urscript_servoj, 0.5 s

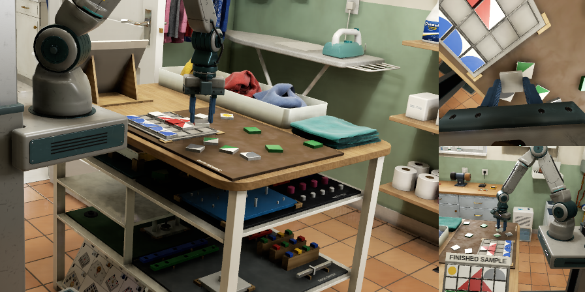R joints 53 31 36 128 -37 31 -40, 418 -146 82, 0 -1 -100, 79 -61 0, 41. Torso joints 529. Base. Camera -800 -1265 523, 72 62 -30, 67 -74 8
servoj([0.9217, 0.5400, 0.6300, 2.2400, -0.6446, 0.5418, -0.7032])
rq_move(160)
set_torso([0.529])
set_base([0.000, 0.000, 0.0000])

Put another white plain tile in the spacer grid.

servoj([0.7587, 0.6838, 0.6959, 2.1660, -0.8384, 0.5822, -0.8812])
rq_move(171)
set_base([0.000, 0.000, -0.0004])
